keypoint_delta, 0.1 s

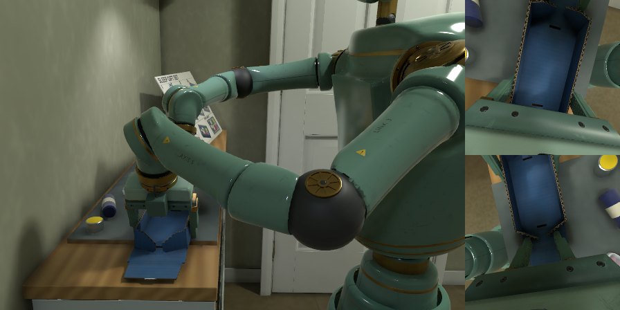R -116 307 788, -1 91 -41, -100 0 2, 44. L -121 324 645, 1 94 34, 100 0 -1, 95. Base. Camera 349, 0 26 96, 100 -1 0

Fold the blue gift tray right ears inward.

R499501492489499498509498498 L499502501496501499508502499 B500500500
